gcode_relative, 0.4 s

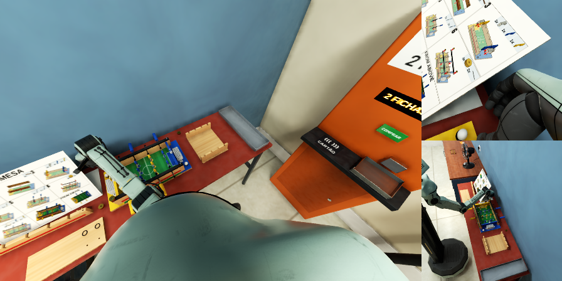R 655 411 113, 0 0 -100, 66 75 0, 42, tips 20 24 149, 31 86 150, 8 85 149, -13 48 79. Base. Head -23 54. Camera 98 -27 815, 55 -23 -80, -38 -92 0

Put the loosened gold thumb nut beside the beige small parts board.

G91 G1 X-2.1 Y-14.6 Z-0.3 A0.0 B0.0 C0.0 S40.6
